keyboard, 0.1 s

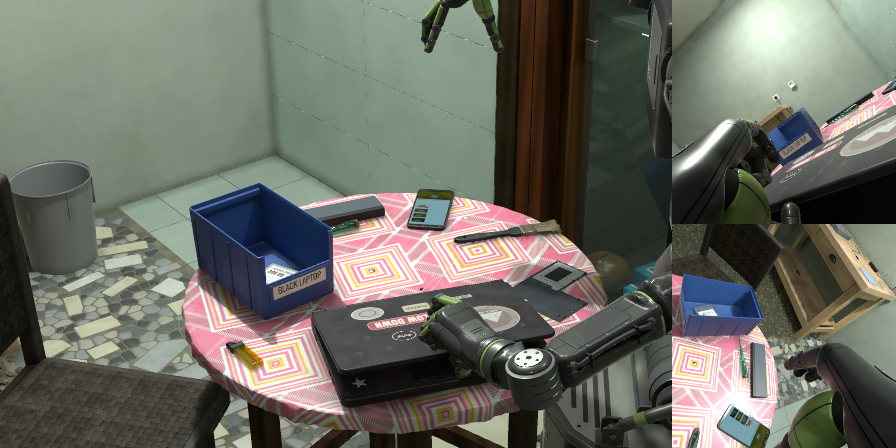R 186 650 1821, 0 100 0, -99 0 17, 96, tips 15 -12 123, 21 106 124, 4 106 125, -13 107 122, -28 104 102. L 112 947 1369, -39 71 59, 39 71 -59, 28, tips 16 -17 107, 16 -77 108, 6 -44 74, -10 -40 66, -21 -39 59. Camera 1024, -2 48 88, 100 5 0

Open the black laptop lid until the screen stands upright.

L> d1 f5 s1 x1
